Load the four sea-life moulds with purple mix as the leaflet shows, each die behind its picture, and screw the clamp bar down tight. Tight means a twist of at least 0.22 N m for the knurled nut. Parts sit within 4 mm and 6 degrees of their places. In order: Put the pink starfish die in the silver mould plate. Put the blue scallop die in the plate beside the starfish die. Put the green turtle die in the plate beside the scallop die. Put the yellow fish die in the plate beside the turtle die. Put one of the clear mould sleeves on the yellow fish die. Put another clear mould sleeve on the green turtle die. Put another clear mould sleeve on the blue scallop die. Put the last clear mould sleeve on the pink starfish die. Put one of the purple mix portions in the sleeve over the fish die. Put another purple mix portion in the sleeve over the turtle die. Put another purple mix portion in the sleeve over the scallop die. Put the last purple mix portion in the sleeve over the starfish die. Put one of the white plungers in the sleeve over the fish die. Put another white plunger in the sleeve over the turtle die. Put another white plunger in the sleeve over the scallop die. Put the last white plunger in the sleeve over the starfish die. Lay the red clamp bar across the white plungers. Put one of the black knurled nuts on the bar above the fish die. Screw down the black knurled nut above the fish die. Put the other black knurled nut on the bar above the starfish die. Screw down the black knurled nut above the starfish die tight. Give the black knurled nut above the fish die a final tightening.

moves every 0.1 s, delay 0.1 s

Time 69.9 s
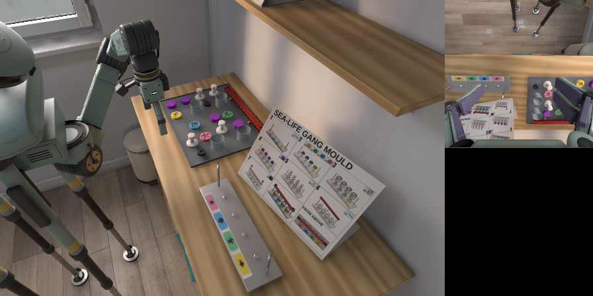C546 R457633404500600500459500591120e412616469

B546505498
B551505498
B548504498
B537503499
B519502500
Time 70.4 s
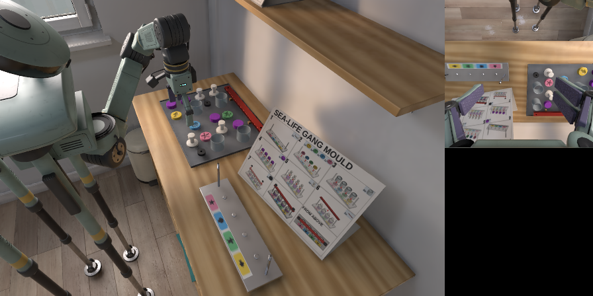C546 R477634414500600500460500592120e432616479

hold
hold
hold
hold
hold
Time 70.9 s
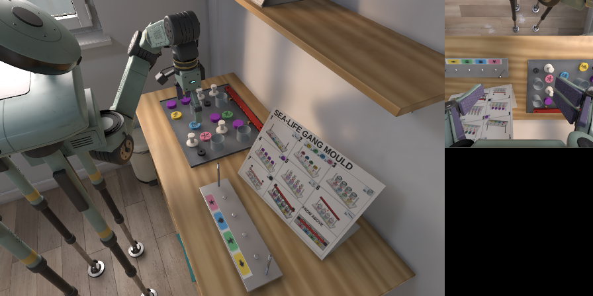C546 R480633416500600500460500592120e436616481

hold
hold
hold
R501507506500501500500
R501515513500503500500
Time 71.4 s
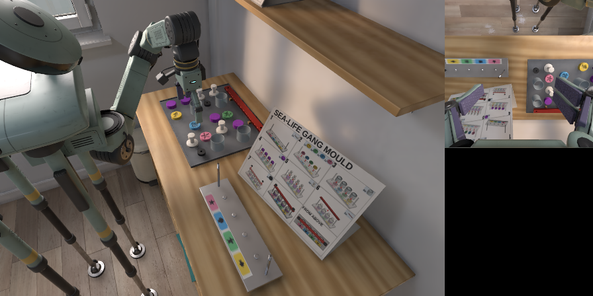C546 R481633416500600500460500592120e436616481

R502527523500506500500
R503535530500508500495e492533523
R503539533500508500500e480529522
R503541534500508500473e466518518
R503541535500508500500e459511514
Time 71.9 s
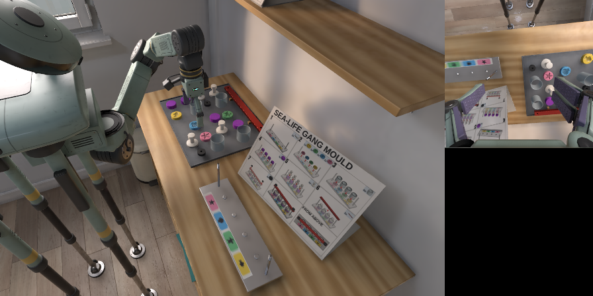C546 R482648428500600500470500595115e432629490

R503540535500509500460e465516513
R503541535500509500466e469517511
R503541535500509500468e470515508
R502540535501508499500e473517507
R503540534501508499500e475514505
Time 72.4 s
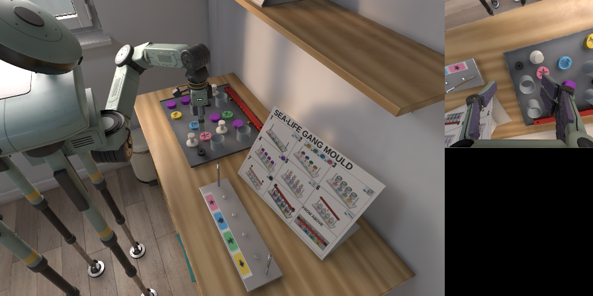C546 R483670447499600499485501599078e414637497

R503541533501508500500e479516505
R503543531501507500500e484522506
R503543527500506499500
R502543523500506499500
R501534516501504500500
